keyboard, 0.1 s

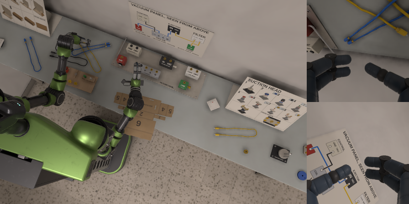R -89 1113 490, 9 -51 85, 15 -84 -52, 21, tips 0 -20 129, 12 19 130, -12 19 130. L -453 1310 740, 51 79 35, -77 23 60, 22, tips 0 20 129, 12 -19 131, -12 -19 131. Base. Camera 1438, 0 97 23, 100 0 0

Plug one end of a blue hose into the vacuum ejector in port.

L> d7 f4 w2 k1 e3 j2 x1
